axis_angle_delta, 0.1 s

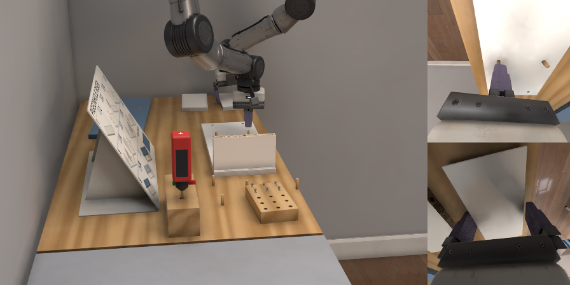R 264 -291 806, -8 -9 -99, -68 -72 12, 94. L -22 -16 843, 0 0 -100, 81 59 0, 0. Base. Camera -1131 1452 1477, 61 -71 -36, -76 -65 -1

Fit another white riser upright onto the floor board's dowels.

right position: -0.2 -0.2 -0.4; rotation: 0.78 -0.62 0.00 4.6
left position: 0.0 0.0 0.0; rotation: -0.68 -0.45 0.58 0.1; gripper: 0.0
base: 0.0 0.0 0.0
